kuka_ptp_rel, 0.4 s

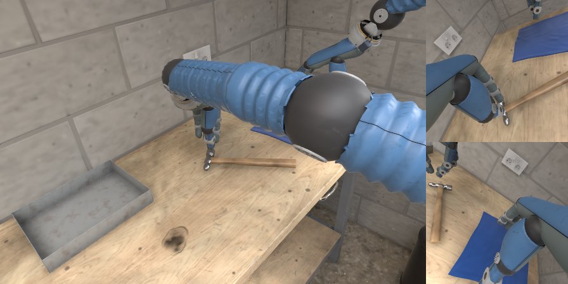R joints 152 -11 2 105 16 -10 -5, 734 -176 169, 0 0 -100, 100 0 0, 154, tips 26 -17 196, 37 167 199, 7 168 200, -22 168 194. L joints 109 15 43 42 -15 -51 -54, 925 159 118, 3 -2 -100, -57 82 -3, 6, tips 26 -58 198, 37 -90 200, 7 -91 200, -22 -110 194. Torso joints 243. Camera 309 712 649, 62 -56 -55, -71 -70 -9

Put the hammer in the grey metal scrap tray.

L: PTP_REL {A1 -3.49, A2 -2.48, A3 1.78, A4 -4.01, A5 0.56, A6 -4.16, A7 -4.91}
L: GRIP(49.4)
L: SET_thumb({thumb_x 0.0, thumb_y 14.1, thumb_z 0.1})
L: SET_index({index_x 0.0, index_y -11.4, index_z -0.8})
L: SET_middle({middle_x 0.0, middle_y -14.1, middle_z -0.1})
L: SET_ring({ring_x 0.7, ring_y -7.9, ring_z -1.6})
